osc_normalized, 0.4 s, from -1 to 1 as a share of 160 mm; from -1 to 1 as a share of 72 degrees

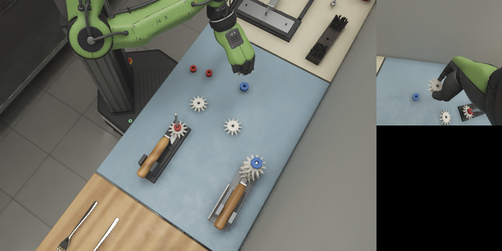R 367 -385 180, 14 5 -99, 38 -93 0, 19, tips 14 23 125, 14 70 126, 7 44 67, -10 42 59. Base. Camera 189 -831 916, 2 36 -93, 100 -10 -1

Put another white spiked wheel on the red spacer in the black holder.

[0.000, 0.000, 0.000, 0.000, 0.000, 0.000, 0.91, 0.000, 0.000, 0.000, 0.000, 0.000, 0.000, 0.000, 0.000, 0.000, 0.000, 0.000, 0.000, 0.000, 0.000, -0.184]
